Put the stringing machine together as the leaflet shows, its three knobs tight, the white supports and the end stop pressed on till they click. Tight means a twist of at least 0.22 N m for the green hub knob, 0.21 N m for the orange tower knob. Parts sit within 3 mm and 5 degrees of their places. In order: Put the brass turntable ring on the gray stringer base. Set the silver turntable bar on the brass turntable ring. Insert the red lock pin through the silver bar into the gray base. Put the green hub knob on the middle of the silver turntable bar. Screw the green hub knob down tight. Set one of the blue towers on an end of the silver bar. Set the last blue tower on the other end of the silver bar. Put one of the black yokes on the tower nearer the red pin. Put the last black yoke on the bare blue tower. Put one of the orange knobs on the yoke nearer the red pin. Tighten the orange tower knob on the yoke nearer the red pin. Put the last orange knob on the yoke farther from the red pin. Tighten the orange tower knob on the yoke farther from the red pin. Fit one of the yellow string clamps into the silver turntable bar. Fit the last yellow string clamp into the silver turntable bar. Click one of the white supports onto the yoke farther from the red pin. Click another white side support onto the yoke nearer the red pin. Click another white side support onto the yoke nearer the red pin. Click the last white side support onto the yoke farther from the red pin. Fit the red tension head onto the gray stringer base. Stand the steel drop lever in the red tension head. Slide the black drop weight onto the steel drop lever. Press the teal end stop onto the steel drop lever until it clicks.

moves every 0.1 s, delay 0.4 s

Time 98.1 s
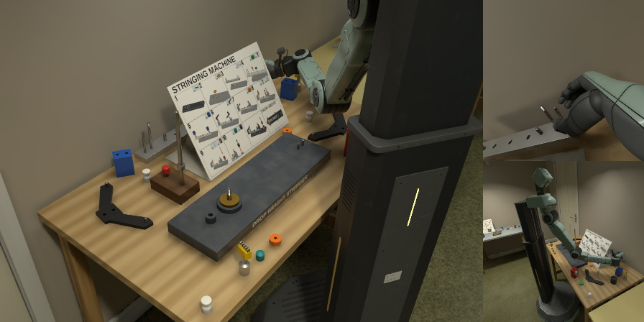C536 R493708644425546452445497583036t519529649i531584650m508584650r487548580e567676564

R495502498
R495503497
R496503497
R497502497
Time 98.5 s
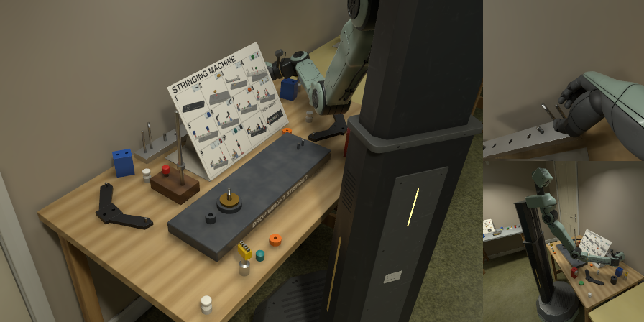C536 R492710643425546452445497583036t519529649i531584650m508584650r487548580e566677563

R497502497
hold
R499501499
hold
